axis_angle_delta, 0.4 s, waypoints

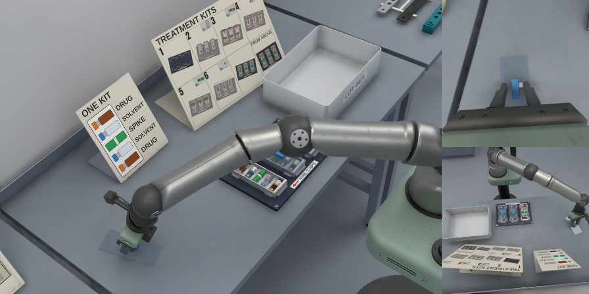R 584 582 24, 38 12 -91, 31 -95 0, 36. Camera -238 1083 1312, 48 -50 -72, -77 -64 -6

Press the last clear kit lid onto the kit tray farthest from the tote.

position: 0.0 0.0 -0.2; gripper: 0.0
